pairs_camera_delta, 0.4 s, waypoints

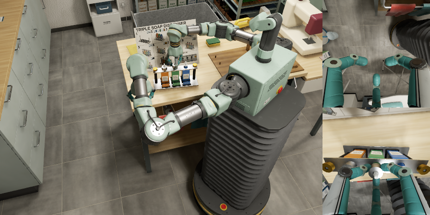R 87 -267 1708, 4 67 74, 92 26 -28, 26, tips 0 -22 146, 19 9 146, -18 10 145. L -83 -16 1260, 4 67 74, 73 -53 44, 44, tips 0 30 132, 26 -15 133, -26 -15 133. Base. Camera 1231, -4 -67 -74

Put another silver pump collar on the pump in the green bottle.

R: position x=+0 y=+1 z=-1 rotation rx=+2.6 ry=+39.2 rz=+42.9 grip=-15 thumb thumb_x=+0 thumb_y=+20 thumb_z=-10 index index_x=-18 index_y=-16 index_z=-12 middle middle_x=+17 middle_y=-15 middle_z=-11 | L: position x=+0 y=+0 z=+0 rotation rx=+0.3 ry=+0.3 rz=+0.1 grip=-1 thumb thumb_x=+0 thumb_y=+0 thumb_z=+0 index index_x=+0 index_y=+0 index_z=+0 middle middle_x=+0 middle_y=+0 middle_z=+0 | base forward=+0 left=+1 turn_left=+0.0
